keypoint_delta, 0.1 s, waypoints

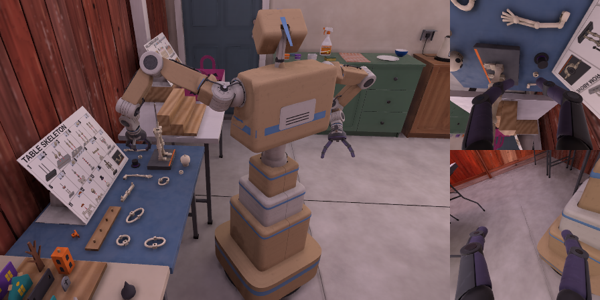R 574 827 1281, -16 51 -85, -91 26 33, 126, tips 0 -74 146, 0 74 147. L -415 750 1234, -4 90 43, -100 0 -10, 37, tips 0 27 146, 0 -26 147. Base. Camera 881, 0 53 85, 100 1 0

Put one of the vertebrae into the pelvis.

R500501501501499499501499499i500500500 L467550572493499497482500507t500500500i500500500 B500500500
